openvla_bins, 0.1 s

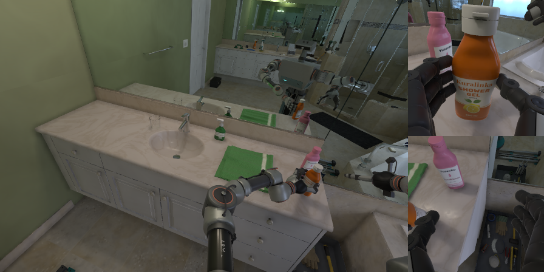R 720 187 828, -1 7 100, 100 9 1, 108, tips 0 -64 145, 23 62 147, 0 62 146, -23 62 147. L 524 217 905, 87 -11 48, 46 53 -71, 57, tips 0 36 144, 23 -39 146, 0 -38 146, -23 -35 146. Base. Camera 795, 7 -82 -57

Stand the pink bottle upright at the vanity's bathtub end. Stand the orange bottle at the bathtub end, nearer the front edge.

133 129 118 124 129 129 219 128 128 128 128 128 128 128 128 128 128 128 128 134 132 131 128 128 128 85 128 128 128 128 128 128 128 128 128 128 128 128 128 128 128
